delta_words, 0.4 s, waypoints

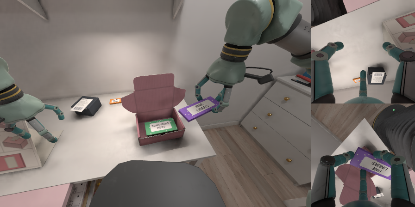R 199 242 282, 0 100 0, -89 0 -45, 55, tips 0 -33 146, 31 19 146, -32 19 146. L -398 329 223, 0 100 0, -92 0 -38, 105, tips 0 60 147, 53 -30 147, -53 -30 147. Base. Camera 518, 0 67 75, 100 0 0

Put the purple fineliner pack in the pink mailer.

R right 0 tipaway 0 close 15t500505499i488497497m512495497 L right 0 open 1t500500500i500500500m500500500 B501500408
